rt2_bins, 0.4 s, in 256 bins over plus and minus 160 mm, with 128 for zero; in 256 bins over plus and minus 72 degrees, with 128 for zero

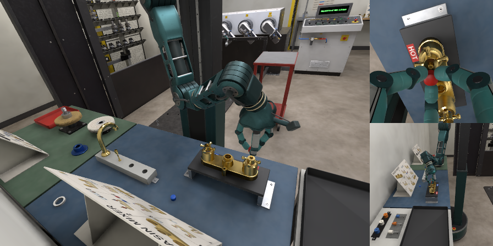R 148 373 184, 0 -1 -100, 79 -61 1, 14, tips 0 -14 152, 12 7 152, -15 9 152. Base. Camera 584 503 568, -62 -56 -54, -62 78 -10

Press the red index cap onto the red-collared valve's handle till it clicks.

0 128 128 125 129 128 128 255 128 128 128 128 128 128 128 128 128 128 128 128
